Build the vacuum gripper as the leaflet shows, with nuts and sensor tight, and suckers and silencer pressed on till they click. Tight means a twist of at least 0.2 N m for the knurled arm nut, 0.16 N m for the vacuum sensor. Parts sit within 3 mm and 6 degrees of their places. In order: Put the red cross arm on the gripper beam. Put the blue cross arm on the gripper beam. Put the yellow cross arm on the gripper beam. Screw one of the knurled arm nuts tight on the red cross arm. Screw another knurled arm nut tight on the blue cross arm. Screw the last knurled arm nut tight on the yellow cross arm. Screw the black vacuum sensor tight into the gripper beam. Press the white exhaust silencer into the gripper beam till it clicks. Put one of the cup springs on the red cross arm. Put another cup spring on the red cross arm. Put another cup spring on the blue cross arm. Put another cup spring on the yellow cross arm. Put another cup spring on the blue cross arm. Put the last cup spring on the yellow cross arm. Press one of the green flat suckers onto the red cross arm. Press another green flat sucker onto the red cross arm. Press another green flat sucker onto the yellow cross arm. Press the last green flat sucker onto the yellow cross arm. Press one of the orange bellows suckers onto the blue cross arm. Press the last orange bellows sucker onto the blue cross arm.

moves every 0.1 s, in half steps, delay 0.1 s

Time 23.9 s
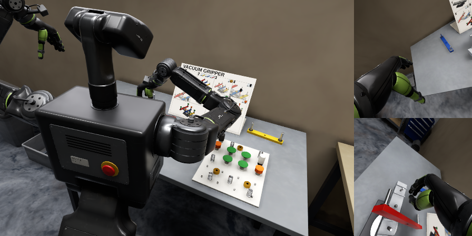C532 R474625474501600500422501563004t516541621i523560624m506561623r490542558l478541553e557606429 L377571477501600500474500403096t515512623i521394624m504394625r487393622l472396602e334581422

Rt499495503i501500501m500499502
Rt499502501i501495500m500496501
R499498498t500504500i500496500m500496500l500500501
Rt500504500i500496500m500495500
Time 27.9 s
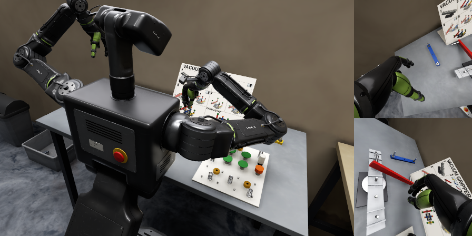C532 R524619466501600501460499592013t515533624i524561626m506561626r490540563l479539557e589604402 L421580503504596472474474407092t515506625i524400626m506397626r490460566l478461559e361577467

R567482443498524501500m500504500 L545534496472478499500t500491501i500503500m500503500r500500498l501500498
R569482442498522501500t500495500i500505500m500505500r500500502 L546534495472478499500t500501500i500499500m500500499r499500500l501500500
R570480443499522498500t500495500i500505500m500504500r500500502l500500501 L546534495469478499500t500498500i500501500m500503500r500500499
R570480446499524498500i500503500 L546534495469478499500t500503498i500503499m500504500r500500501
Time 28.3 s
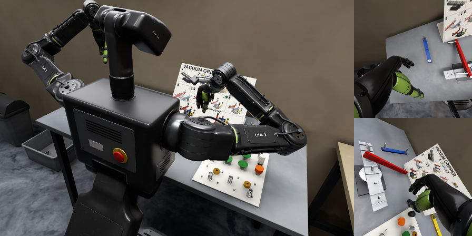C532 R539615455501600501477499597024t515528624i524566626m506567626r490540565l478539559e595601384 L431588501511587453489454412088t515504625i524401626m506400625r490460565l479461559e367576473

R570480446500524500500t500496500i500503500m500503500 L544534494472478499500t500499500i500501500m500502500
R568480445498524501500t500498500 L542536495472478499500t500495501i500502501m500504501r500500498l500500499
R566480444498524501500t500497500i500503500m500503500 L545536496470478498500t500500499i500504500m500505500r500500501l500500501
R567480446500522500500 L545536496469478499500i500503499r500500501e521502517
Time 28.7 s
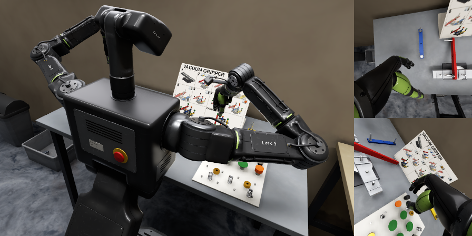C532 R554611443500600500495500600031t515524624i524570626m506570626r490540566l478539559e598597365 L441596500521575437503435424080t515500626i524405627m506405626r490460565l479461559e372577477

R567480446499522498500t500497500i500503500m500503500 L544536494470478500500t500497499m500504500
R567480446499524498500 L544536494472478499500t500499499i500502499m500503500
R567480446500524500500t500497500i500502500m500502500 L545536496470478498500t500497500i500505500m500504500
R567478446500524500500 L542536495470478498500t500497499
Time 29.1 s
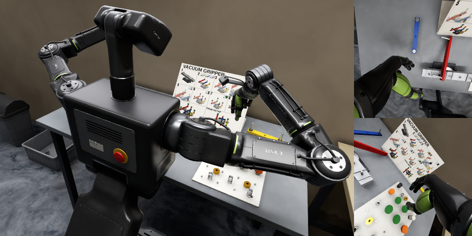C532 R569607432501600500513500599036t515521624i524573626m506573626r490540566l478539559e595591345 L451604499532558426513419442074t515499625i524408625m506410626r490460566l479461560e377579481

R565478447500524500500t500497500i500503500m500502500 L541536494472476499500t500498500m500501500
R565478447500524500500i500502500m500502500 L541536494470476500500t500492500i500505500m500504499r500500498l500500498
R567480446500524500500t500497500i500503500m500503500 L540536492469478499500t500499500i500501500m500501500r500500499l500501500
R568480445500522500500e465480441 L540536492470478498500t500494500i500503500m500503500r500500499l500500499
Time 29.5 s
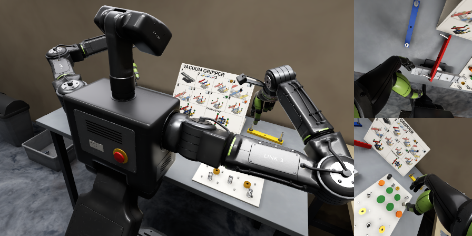C532 R583603420500600500531499595042t515518624i524575626m506575626r490540566l478539559e588584327 L461611498546541421521409465064t515493625i524413625m506413625r490460565l478461559e382583485

R565480447500522500500i500502500m500502500e468486452 L539536492470478498500t500497500i500503500m500503500r500500501l500500501
R554482456499520498500e475488464 L542536493470478498500t500496500m500503500
R542488465499516498500 L542538493470478498500t500497500i500504500m500504500
R521492481 L542538493470478500500t500496500m500502500l501500500
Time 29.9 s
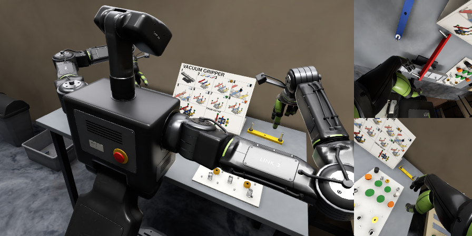C532 R596600411500600500544500590045t515517624i524577626m506577626r490540566l478539559e582581319 L471619496559522422524403491058t515489625i524416625m506416625r490460566l478461560e386588487

R505496494500502500500 L541536491470478500500i500504500m500504500
L541536491470476498500t500496500m500502500r500500499
L540538492470476498500i500504500m500504500r500499500
L534540492470478498500t500496500m500502500r500500499e510524503
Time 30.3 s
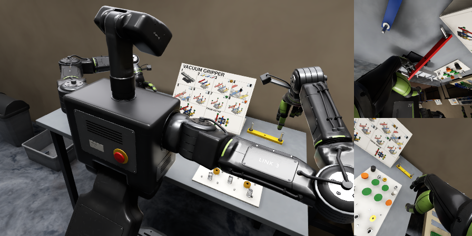C532 R597600410500600500545500589045t515517624i524577626m506577626r490540566l478539559e581581318 L481627495572505431523404517050t515485625i524420625m506420625r490460566l479461559e389594489

L531542491472480499500t500498500m500503500r500500501
L525544493477484500500t500495500i500502500m500502500r500500499
L519550495486488501500t500501500i500501500m501500500r500500501
L513556497494494499500t500501500m500501500
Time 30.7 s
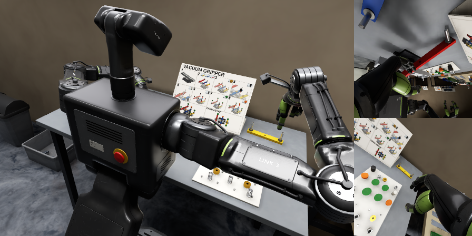C532 R597600410500600500545500589045t515517624i524577626m506577626r490540566l478539559e581581318 L487636494580494440520409536044t515482625i524423625m506422625r490460566l479461559e392600489

L509560498
L503558498
L499548498
L497528500
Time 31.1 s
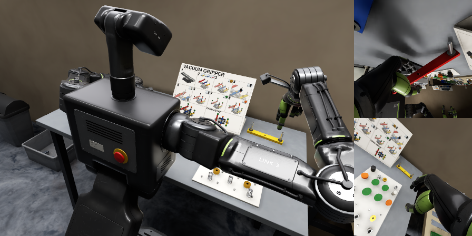C532 R597600410500600500545500589045t515517624i524577626m506577626r490540566l478539559e581581318 L489649494580493441519409536045t515484625i524423625m506423625r490460567l479461560e395606489

hold
hold
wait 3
R497496500 L496498501
hold
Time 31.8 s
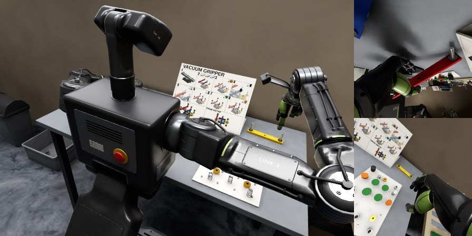C532 R597600410500600500545500589045t515517624i524577626m506577626r490540566l478539559e581581318 L489650494580493441519409536045t515484625i524423625m506423625r490460567l479461560e395607489

R497498500
hold
hold
L508502491
L519506485
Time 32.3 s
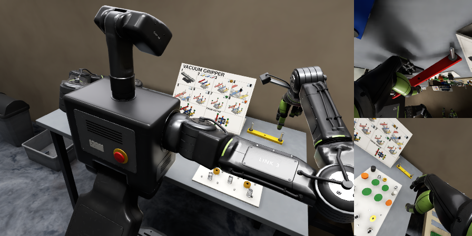C532 R597600410500600500545500589045t515517624i524577626m506577626r490540566l478539559e581581319 L488650494580493441519409536045t515484625i524423625m506423625r490460567l479461560e395607489

L524504482
L521500484
L514498489
hold
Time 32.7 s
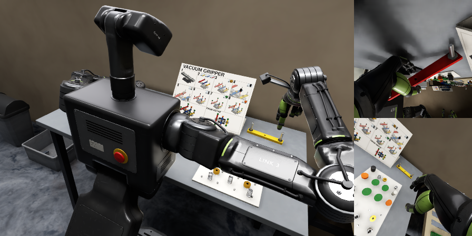C532 R597600410500600500545500589045t515517624i524577626m506577626r490540566l478539559e581581319 L493651491580493441519409536045t515484625i524423625m506423625r490460567l479461560e397608490

L500498497
Lt500495500i500505500m500505500
hold
Lt500499500i500501500m501500500
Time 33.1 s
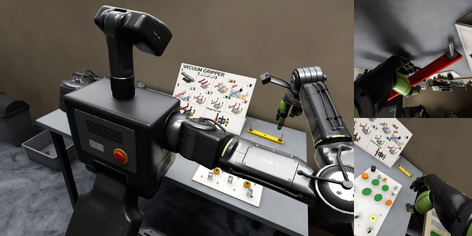C532 R597600410500600500545500589045t515517624i524577626m506577626r490540566l478539559e581581319 L494651490580493441519409536041t515482625i524425625m506425625r490460567l479461560e398608490

Lt500494499i500503500m500502500r500500499l500500499
Lt500496500i500505500m500505500l500501500
Li500505500m500505500l500500501
Lt500497500i500505500m500505500l500500501
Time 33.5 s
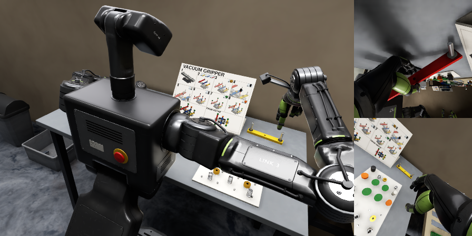C532 R597600410500600500545500589045t515517624i524577626m506577626r490540566l478539559e581581319 L494651490580493441519409536030t515476624i524431625m506431625r490460566l479461560e398608490

Lt500496500i500505500m500505500
Lt499500500i500505500m500505500
Lt500499500i500501500m500501500
Lt500491498i499504499m500503499r500500499l500500499
Lt501482495i499507498m500506497r500500497l501500497
Lt502477493i499510497m499510496
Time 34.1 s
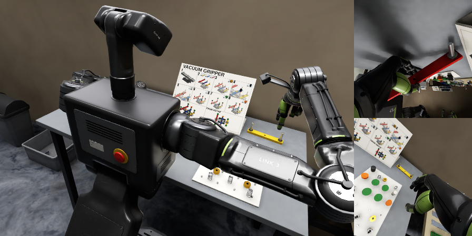C532 R597600410500600500545500589045t515517624i524577626m506577626r490540566l478539559e581581319 L494651490580493441519409536026t515475624i524434626m506433626r490460565l479461559e398608490

Lt502479494r500500497l501499497
Lt502479494i498512497m499511496r500500497l501500497
hold
Lr500500497l500500498
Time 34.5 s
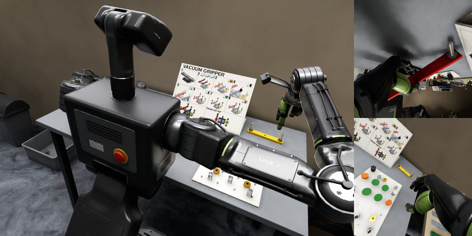C532 R597600410500600500545500589045t515517624i524577626m506577626r490540566l478539559e581581319 L494651490580493441519409536024t515474624i524434626m506434625r490460561l479461556e398608490

L496494498e500488503
L496474495m500510496r500499497l500500498e494482502
L495452494e488478501
L495436494i499512496l500499498
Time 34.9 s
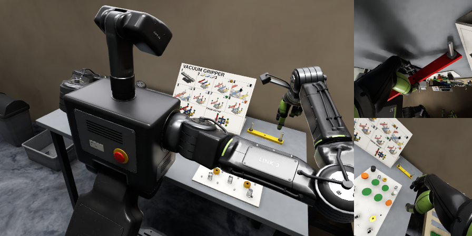C532 R597600411500600500545500589045t515517624i524577626m506577626r490540566l478539559e581581318 L494648490580493441519409536024t516474624i523434626m506434625r491460558l479461553e396605490

L494432492r499499498
L492436493507510492500
L490446497515520486500
L490450500518524481500t501479494r500498499l500499499
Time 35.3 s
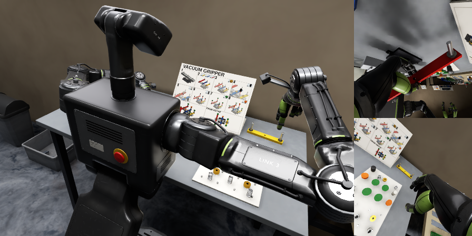C532 R596600410500600500545500589045t515517624i524577626m506577626r490540566l478539559e581581318 L493635489577493437518407532024t516474624i524434626m506434625r490459556l479460552e394600490

L489450499520526480500
L485450497520526480500
L484452495520526480500
L486462495521526479500
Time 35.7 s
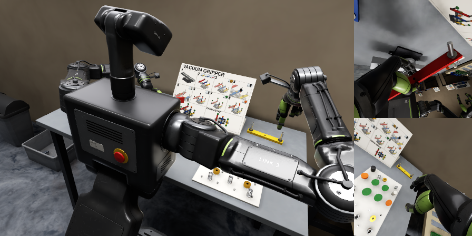C532 R597600411500600500545500589045t515517624i524577626m506577626r490540566l478539559e581581319 L490625488562493422508401515024t515473624i524434626m506434625r490457556l478459551e395597491

L490472497523526480500
L492476499521526481500e511488504
L492476496520526480500e512482506
L491476495520526480500e511490504
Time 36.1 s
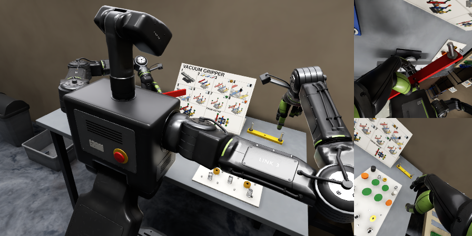C532 R597600410500600500545500589045t515517624i524577626m506577626r490540566l478539559e581581319 L487619487545499411495400499024t515473624i524434626m506434625r490457556l478459551e397595492

L490474493521526481500e511492504
L488474494521526481500e507490502
L488476494520526480500e507492502
Re502504503 L490476493520526480500e504490502
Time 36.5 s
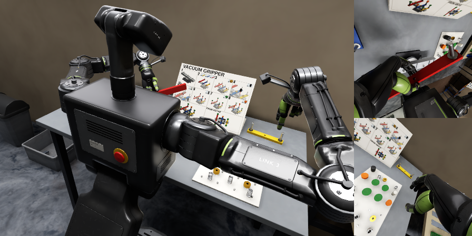C532 R597600410500600500545500589045t515517624i524577626m506577626r490540566l478539559e581580318 L485615486527508404479403486024t515473624i524434626m506434625r490457556l478459551e399593492

L488480491521526481500
L488480491521526481500
L487480493520526480500
L487484493520526480500
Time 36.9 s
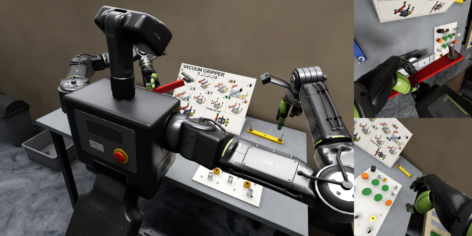C532 R597600410500600500545500589045t515517624i524577626m506577626r490540566l478539559e581581319 L482611485510520403461411478024t514473624i524434626m506434625r490457556l478459551e399591492

L487484493520526480500
L488486491521526481500
L487488490521526481500t504479494
L485490491520526480500
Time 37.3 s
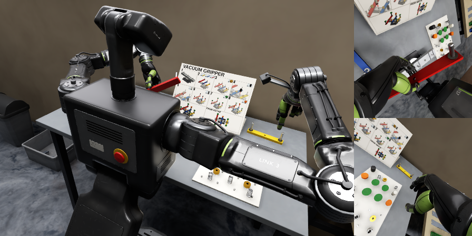C532 R597600410500600500545500589045t515517624i524577626m506577626r490540566l478539559e581581319 L479609483495535406444421474024t514473624i524434626m506434625r490457556l478459551e399590492

L485492491520526480500
L485494491520526480500
L484496489520526480500
L484498489521526481500
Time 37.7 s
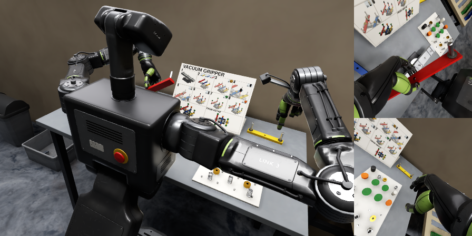C532 R597600410500600500545500589045t515517624i524577626m506577626r490540566l478539559e581581319 L476609482483550415428435476024t515473624i524434626m506434625r490457556l478459551e397590492

L484498489521526481500
L486498488520526480500e482496493
L485498487520526480500
L483500488521526481500
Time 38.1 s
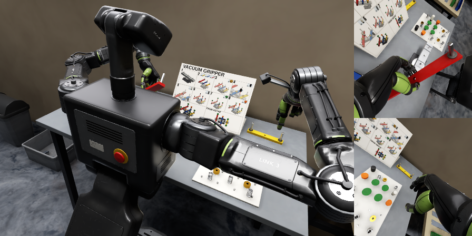C532 R597600410500600500545500589045t515517624i524577626m506577626r490540566l478539559e581581319 L473610480476565428415450483024t515473624i524434626m506434625r490457556l478459551e394590491

L484502489521526481500
L487502490520526480500
L485506491520526480500
L484508489520524480500
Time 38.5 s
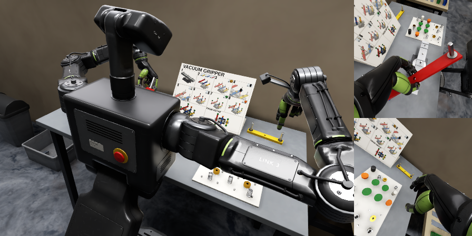C532 R597600410500600500545500589045t515517624i524577626m506577626r490540566l478539559e581581319 L470611479474579444407465493024t515473624i524434626m506434625r490457556l478459551e390591489

L486508488520524480500
L487508490521526481500
L487510490521526481500
L487510493520526480500
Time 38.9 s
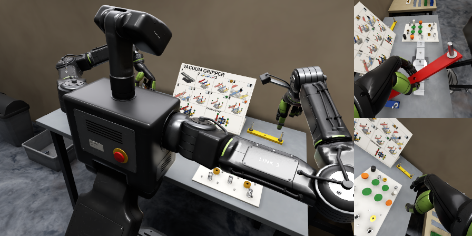C532 R596600410500600500545500589045t515517624i524577626m506577626r490540566l478539559e581581318 L468614477477590462403479508024t515474624i524434626m506434625r490457556l478459551e385593487

L485512491520526480500
L487514490520526480500
L485516491521526481500
L487514493521526481500
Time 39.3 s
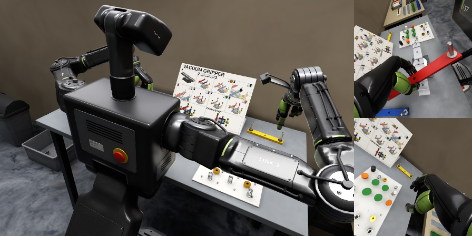C532 R596600410500600500545500589045t515517624i524577626m506577626r490540566l478539559e581581318 L466618476486597480404491525024t516474624i524434626m506434625r490457556l478459551e379596483

L488514491520526480500
L490514493517524482500
L491516495515520486500
L492522496508512491500
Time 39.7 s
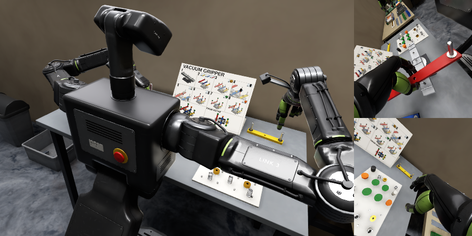C532 R596600410500600500545500589045t515517624i524577626m506577626r490540566l478539559e581581318 L464622475497600496409499541024t516474624i524434626m506434625r490457556l478459551e374597479

L495528496505504496500e483502488
L497532500e488502491
L497530500
L499518498
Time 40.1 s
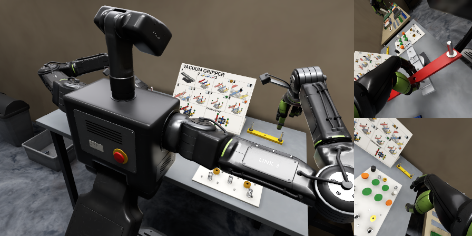C532 R596600410500600500545500589045t515517624i524577626m506577626r490540566l478539559e581581319 L463629475500600500411500545024t516474624i524434626m506434625r490457556l478459551e371598477

hold
Lt501479494
hold
hold
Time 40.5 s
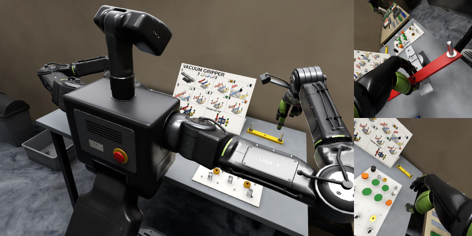C532 R596600410500600500545500589045t515517624i524577626m506577626r490540566l478539559e581581319 L463630475500600500410500545024t516474624i524434625m506434625r490457556l478459551e371599477

L498502501500502500500
L500506503500504500500
L500508503
L498508501
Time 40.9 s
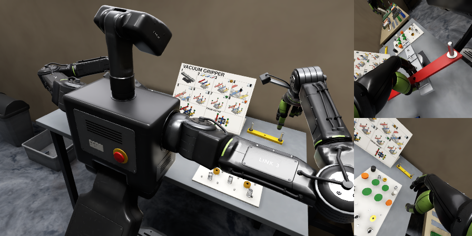C532 R596600410500600500545500589045t515517624i524577626m506577626r490540566l478539559e581581319 L463632475500600500411500546024t515474624i524434625m506434625r490457556l478459551e371599477

L497508500
L497508500
L499508498
L499508498
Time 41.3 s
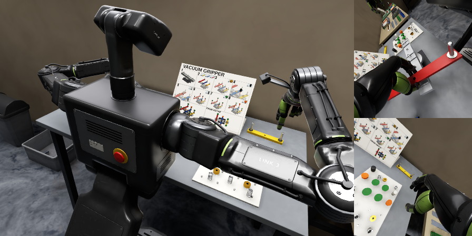C532 R596600410500600500545500589045t515517624i524577626m506577626r490540566l478539559e581581319 L463634475500600500411500546024t515474624i524434625m506434625r490457556l478459551e371600477

L498508501
L498508501
L500508500
L499508498
